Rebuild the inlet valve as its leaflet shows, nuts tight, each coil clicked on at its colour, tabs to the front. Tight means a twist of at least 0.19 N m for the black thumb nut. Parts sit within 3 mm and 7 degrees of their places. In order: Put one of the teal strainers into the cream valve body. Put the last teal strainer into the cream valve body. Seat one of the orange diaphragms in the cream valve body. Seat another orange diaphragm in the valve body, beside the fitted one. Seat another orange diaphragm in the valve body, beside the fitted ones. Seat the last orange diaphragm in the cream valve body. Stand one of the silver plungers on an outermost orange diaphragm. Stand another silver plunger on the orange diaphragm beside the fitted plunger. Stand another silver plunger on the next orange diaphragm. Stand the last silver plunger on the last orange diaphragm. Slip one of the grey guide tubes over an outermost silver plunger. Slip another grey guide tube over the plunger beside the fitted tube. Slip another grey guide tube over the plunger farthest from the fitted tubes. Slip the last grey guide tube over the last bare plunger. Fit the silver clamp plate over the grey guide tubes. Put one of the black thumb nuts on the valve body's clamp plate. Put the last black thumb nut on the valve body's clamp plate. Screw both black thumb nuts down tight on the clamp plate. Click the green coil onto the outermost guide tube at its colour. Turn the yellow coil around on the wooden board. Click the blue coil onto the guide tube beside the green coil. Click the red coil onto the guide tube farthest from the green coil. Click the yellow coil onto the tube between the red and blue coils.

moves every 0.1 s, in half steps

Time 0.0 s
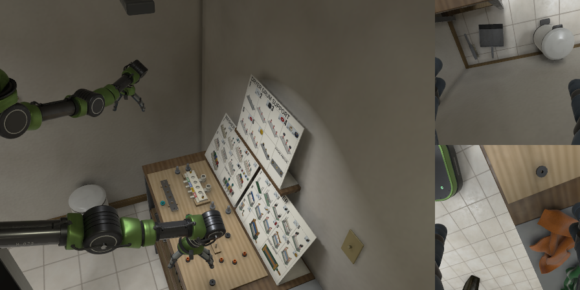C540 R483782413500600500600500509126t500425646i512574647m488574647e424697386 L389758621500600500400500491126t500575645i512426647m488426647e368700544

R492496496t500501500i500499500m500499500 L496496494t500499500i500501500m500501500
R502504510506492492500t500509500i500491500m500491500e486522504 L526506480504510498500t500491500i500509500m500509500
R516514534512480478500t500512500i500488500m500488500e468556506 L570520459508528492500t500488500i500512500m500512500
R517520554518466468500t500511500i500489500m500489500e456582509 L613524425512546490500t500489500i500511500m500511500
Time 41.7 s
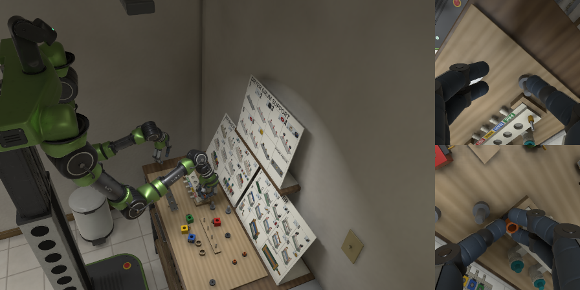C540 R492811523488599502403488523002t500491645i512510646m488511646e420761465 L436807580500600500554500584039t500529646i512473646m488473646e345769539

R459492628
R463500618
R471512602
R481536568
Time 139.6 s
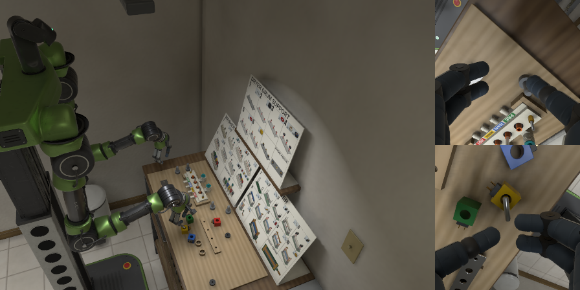C540 R467814486499600501444500417016t500483631i512516632m488516632e381768433 L436807580500600500554500584039t500529646i512473646m488473646e346769539

Rt500454517i500540516m500540516
Rt500453509i500546509m500546509
Ri500532502m500532502
Rt500483498m500517499
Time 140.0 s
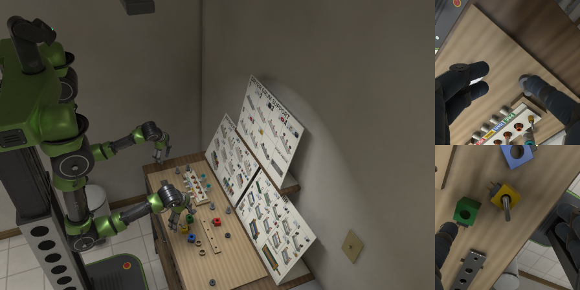C540 R467814486499600501444500417114t500433647i512564648m488564648e381768433 L436807580500600500554500584039t500529646i512473646m488473646e346769539

Rt500492498i500510498m500510498
hold
R498498498t500503499i500498499m500498499
R496496498500490498500t500512500i500489500m500489500
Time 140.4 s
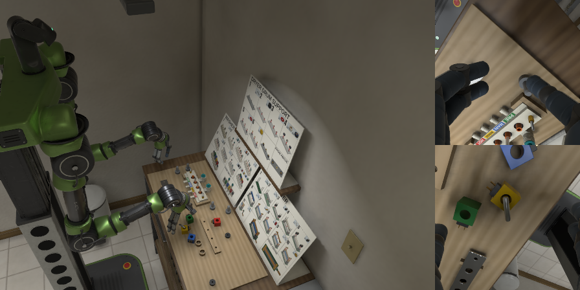C540 R467814486499600501444500417126t500427646i512572647m488572647e381768433 L436807580500600500554500584039t500529646i512473646m488473646e346769539

R496492500500476496500t500512500i500489500m500489500
R494488500500450492500t500511500i500489500m500489500
R494484502502428488500t500511499i500489499m500490499
R494484502504408486500t500511500i500489500m500489500
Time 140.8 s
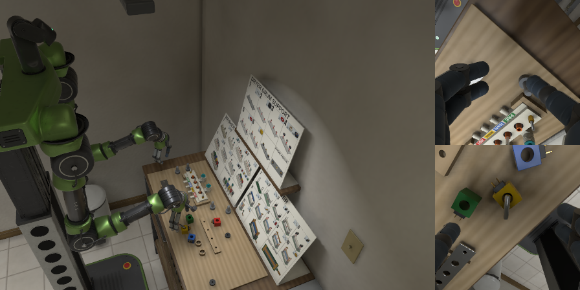C540 R467813486503600501467502406098t500442646i512556647m488557647e381768433 L436807580500600500554500584039t500529646i512473646m488473646e346769539

R494484502506398486500t500511500i500489500m500489500
R494486502510392486500t500512500i500488500m500488500
R496488502512392484500t500512500i500488500m500489500
R496490500516396478500t500512500i500488500m500488500
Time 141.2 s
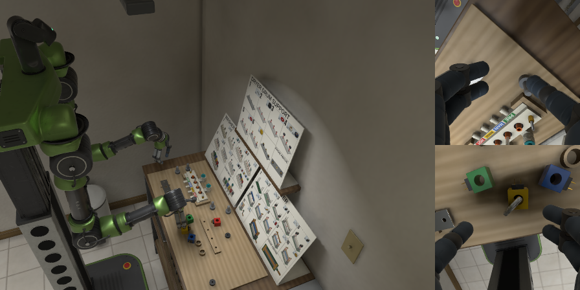C540 R466810487510599510530507405070t500456646i512542647m488543647e385769436 L436807580500600500554500584039t500529646i512473646m488473646e346769539

R494492500520402468500t500512500i500488500m500488500
R490494500523410454500t500512500i500488500m500488500
R488496500523420442500t500512500i500488500m500488500
R488498500515424436500t500512500i500488500m500488500
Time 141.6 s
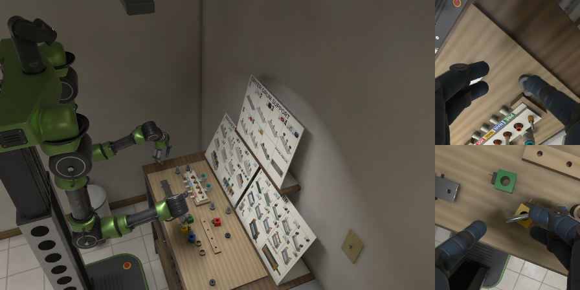C540 R465809488523592532578502437041t500471646i512528647m488529647e384769436 L436807580500600500554500584039t500529646i512473646m488473646e346769539

R490500502505428434500t500512500i500488500m500487500
R492500502493428438500t500504499i500497499m500497499
R494502502485428442500t500510497i500492498m500492498
R496502500479428446500t500503499i500498499m500498499
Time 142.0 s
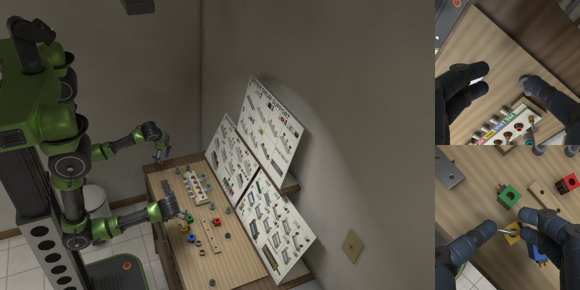C540 R464809488539580545592469476021t500481645i512519646m488519646e377768433 L436807580500600500554500584039t500529646i512473646m488473646e346769539

R496502500475426450500t500509497i500492498m500492498
R496500500471426454500t500499502i500499501m500499501
R496500500468426458500t500502500i500498500m500498500
R498500502466424462500t500508497i500493498m500493498
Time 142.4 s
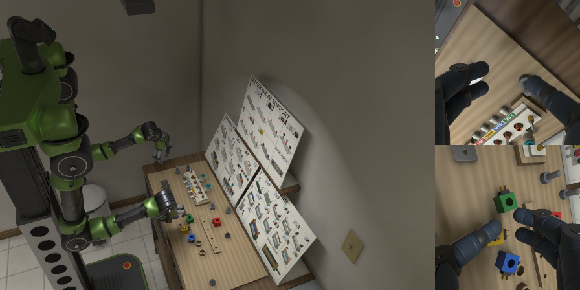C540 R464809488540576551579443524013t500485645i512515646m488515646e376768431 L436807580500600500554500584039t500529646i512473646m488473646e346769539

R498502502464422466500t500497501i500501501m500501501
R500500504460422470500t500495502
R498500504458420472500
R498498504456418475500
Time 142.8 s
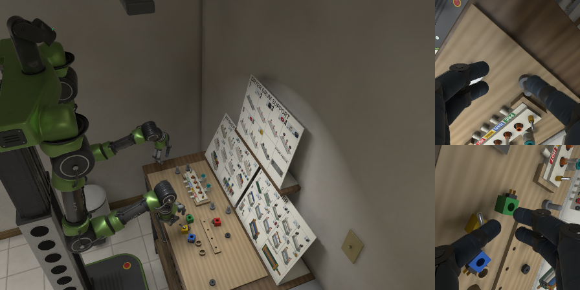C540 R464810489531581550544441568014t500484645i512515646m488515647e380768431 L436807580500600500554500584039t500529646i512473646m488473646e346769539

R496500502454418479500
R498500504450416483500
R498502504444416487500
R498502506440416491500
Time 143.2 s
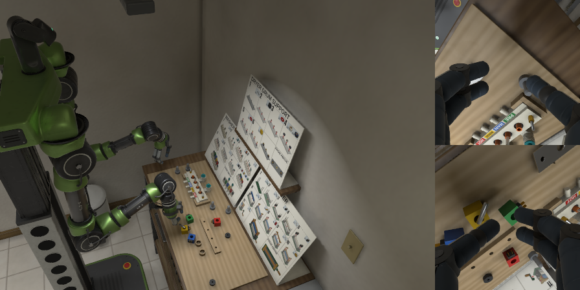C540 R464810489518591537495463593016t500483645i512516647m488516647e386769433 L436807580500600500554500584039t500529646i512473646m488473646e346769539

R498502506436418495500
R498504506432420499500
R496506508428422505500
R494508508424426511500
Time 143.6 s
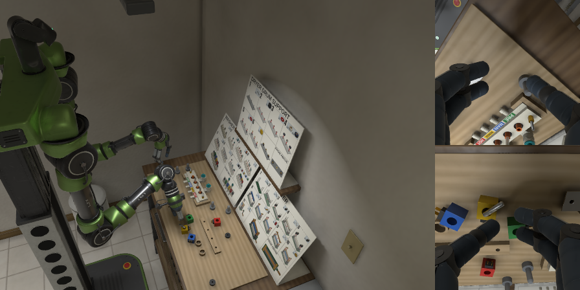C540 R463812490508600503448501586016t500483646i512516647m488516647e393769439 L436807580500600500554500584039t500529646i512473646m488473646e346769539

R494512510420432517500
R496516510418438521500
R494520512416442521500
R492524512422438517500
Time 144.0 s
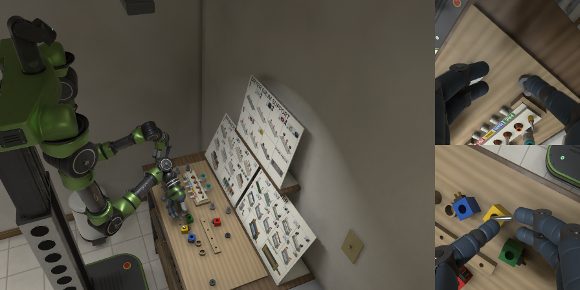C540 R462814491505590457418529550016t500483645i512516647m488516647e400768450 L436807580500600500554500584039t500529646i512473646m488473646e346769539

R490526510430430509500
R488528504450416501500
R488526500468404496500
R486526498482400492500
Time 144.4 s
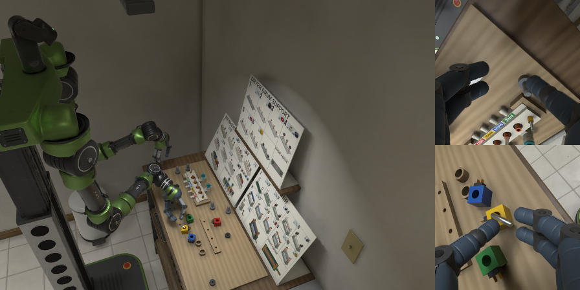C540 R462818492530570435407535494016t500483646i512516647m488516647e396769448 L436807580500600499554500584039t500529646i512473646m488473646e345769539

R486526496490406490500
R490524496494426492500
R494518496498450496500
R498510500500472498500
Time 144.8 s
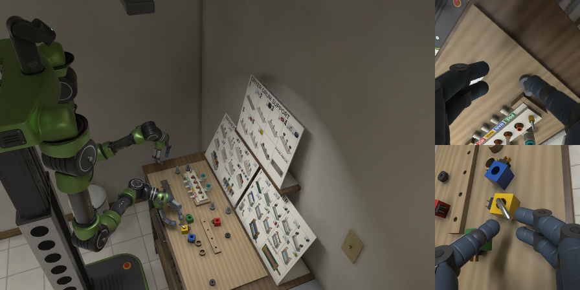C540 R461822492561564453422538450016t500483646i512516647m488516647e390769430 L435807579500600500554500584039t500529646i512473646m488473646e346769539

R498504500
hold
hold
hold
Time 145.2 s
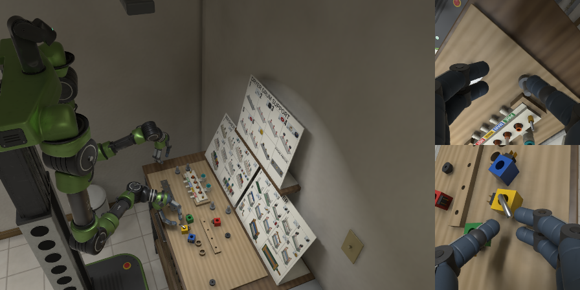C540 R461823492564564457425538446016t500483646i512516647m488516647e389769427 L436807580500600500554500584039t500529646i512473646m488473646e346769539

hold
hold
R500500498
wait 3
R502502496
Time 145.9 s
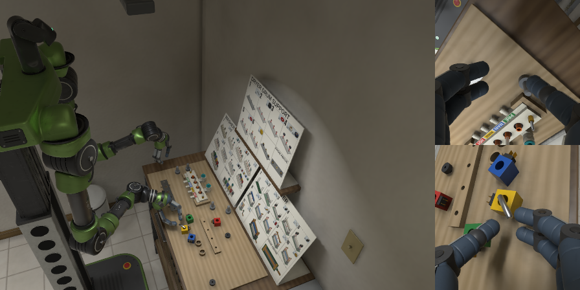C540 R461823492563564457425538446016t500483646i512516647m488516647e389769427 L436807580500600500554500584039t500529646i512473646m488473646e346769539

R506508494
R510514490
R512518490
R510516490500498500500
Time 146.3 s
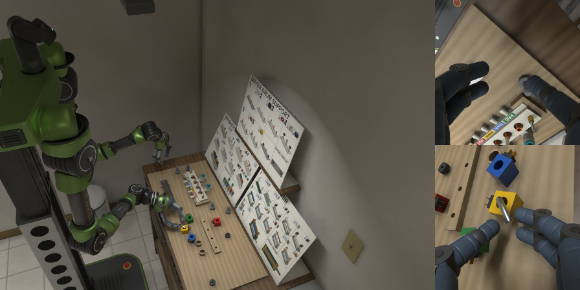C540 R463826491563564457425538446016t500483646i512516647m488516647e389769428 L436807580500600500554500584039t500529646i512473646m488473646e346769539

R510512492
hold
hold
hold
Rt500504500i500496500m500495500
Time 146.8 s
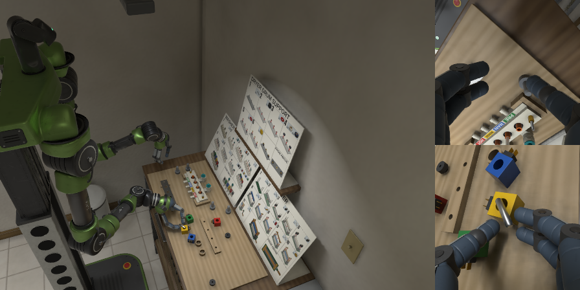C540 R464827490564564458425538446016t500483646i512516647m488516647e388768428 L436807580500600500554500584039t500529646i512473646m488473646e346769539

Rt500505500i500495500
R498500498t500505500i500495500m500494500
Rt500505500i500495500m500494500
Rt500505500i500495500m500494500
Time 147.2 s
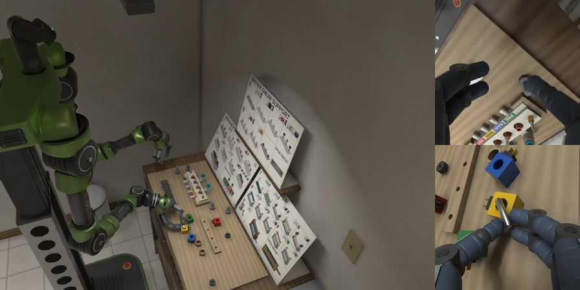C540 R464827490564564458425538446005t500489646i512510647m488510647e388768427 L436807580500600500554500584039t500529646i512473646m488473646e346769539

Rt500505500i500494500m500494500
Rt500502499i500498499m500499499
Rt500503498i500497498m500498498
hold
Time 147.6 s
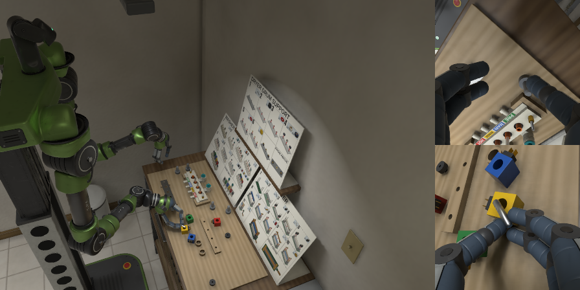C540 R464827490564564458425538445000t500491646i512509647m488506646e388768427 L436807580500600500554500584039t500529646i512473646m488473646e346769539

Rt500505498i500494498m500497499
Rt500504499
hold
hold
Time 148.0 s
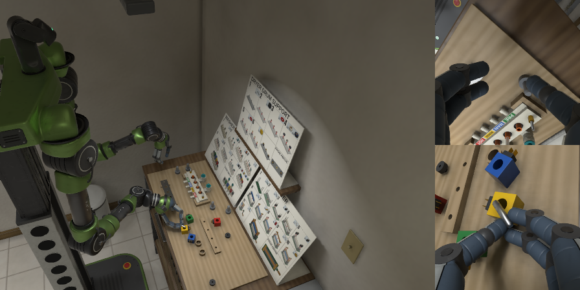C540 R464827490564564458425538446000t500492645i512509647m488503645e388768427 L436807580500600500554500584039t500529646i512473646m488473646e346769539

hold
R498498500
R498494500
R498490498
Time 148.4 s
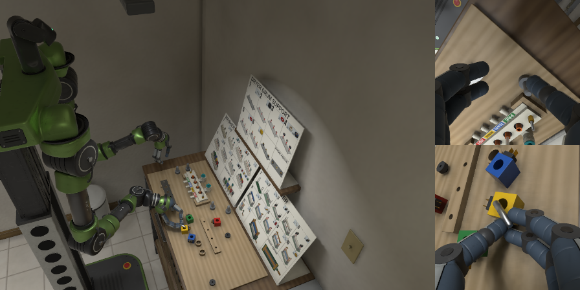C540 R464827490564564458425538446000t500492645i512509647m488503645e388768427 L436807580500600500554500584039t500529646i512473646m488473646e346769539

R500486498
R500482498
R500480500
R500484500
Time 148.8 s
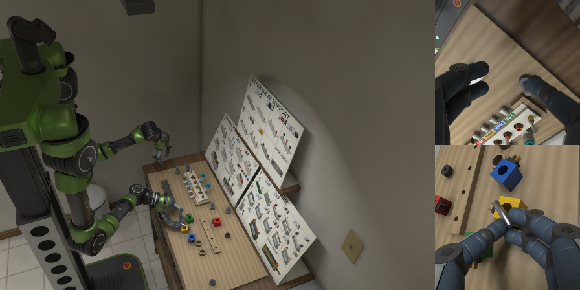C540 R464824490564564458425538445000t500492645i512509647m488503645e388768426 L436807580500600500554500584039t500529646i512473646m488473646e346769539

hold
hold
hold
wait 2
R498492502504502502500
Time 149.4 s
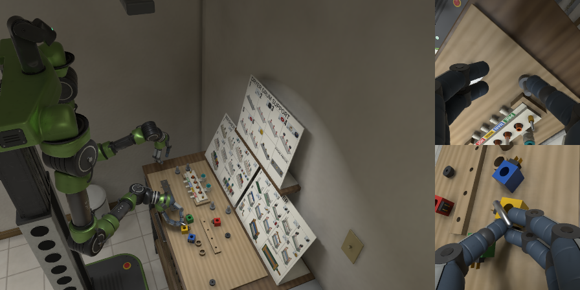C540 R464823490564564458425538446000t500492645i512509647m488503645e388768426 L436807580500600500554500584039t500529646i512473646m488473646e346769539

R500482508508504506500
R504472520516508514500
R508464530522512520500
R510462540526516524500
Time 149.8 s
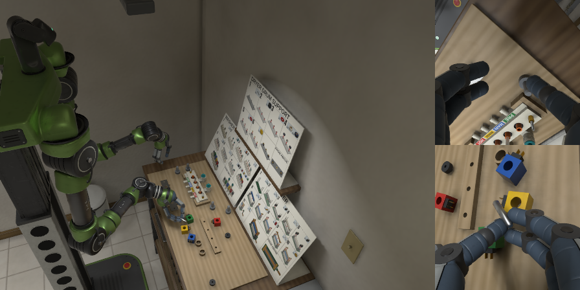C540 R465819494555574461419536453000t500492645i512509647m488503645e388769428 L436807580500600500554500584039t500529646i512473646m488473646e346769539

R509464548526516524500
R509466554528516526500
R509468558528516526500
R509472562528516526500
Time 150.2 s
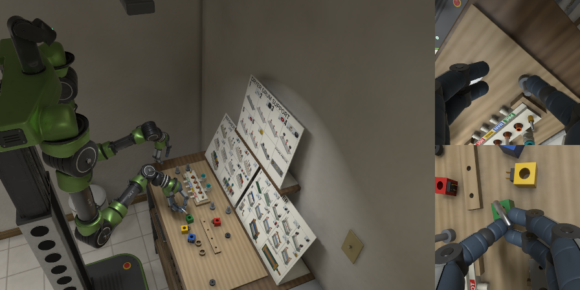C540 R467813504539587470410529468000t500492645i512509647m488503645e391769436 L436807580500600500554500584039t500529646i512473646m488473646e346769539

R511474564528518524500
R513476566530518524500
R513476568530518524500
R513478570530516524500
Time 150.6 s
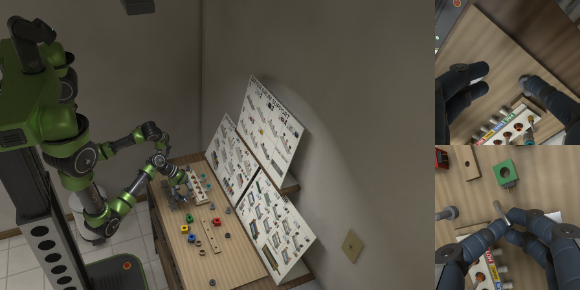C540 R469810516522596483403519482000t500492645i512509647m488503645e397769446 L436807580500600500554500584039t500529646i512473646m488473646e346769539

R513478574530516524500
R511482576530516524500
R511484576530518524500
R513488574530518522500
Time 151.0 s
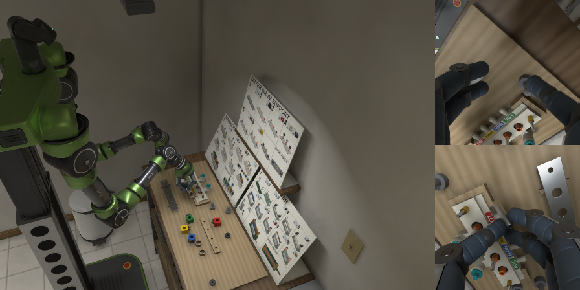C540 R471807530506600499400506495000t500492645i512509647m488503645e403767456 L436807580500600500554500584039t500529646i512473646m488473646e346769539

R513490572532518522500
R515492572532518522500
R515496572532518524500
R515498570530516522500
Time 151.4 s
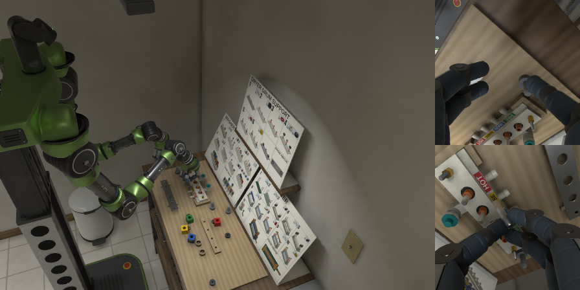C540 R473806544493598518401491506000t500492645i512509647m488503645e410764464 L436807580500600500554500584039t500529646i512473646m488473646e345769539

R513500566532516522500
R511502562532516522500
R509506558532518522500
R509510554532518522500
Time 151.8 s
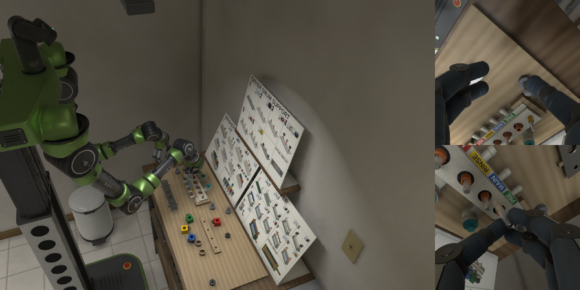C540 R475807556482591537404476513000t500492645i512509647m488503645e415761469 L436807580500600500554500584039t500529646i512473646m488473646e345769539

R507514550530516522500
R507518544530516522500
R506520538530516522500
R504520528524512516500
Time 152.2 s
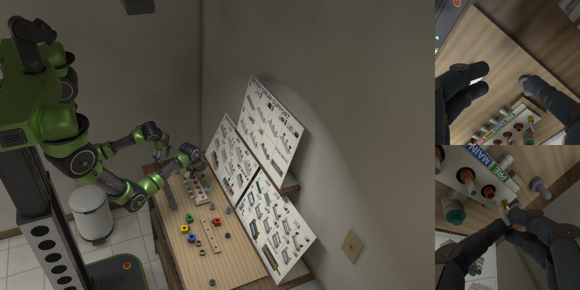C540 R476810565474580554410460516000t500492645i512509647m488503645e419759471 L436807580500600500554500584039t500529646i512473646m488473646e345769539

R504516518518508512500
R502516508510504506500
R500516500
R498518498
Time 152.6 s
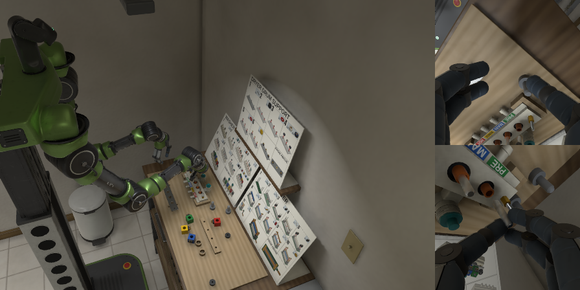C540 R477813567473576559412456516000t500492645i512509647m488503645e420759471 L436807580500600500554500584039t500529646i512473646m488473646e345769539

R496516498
R498510498
R498504498
hold
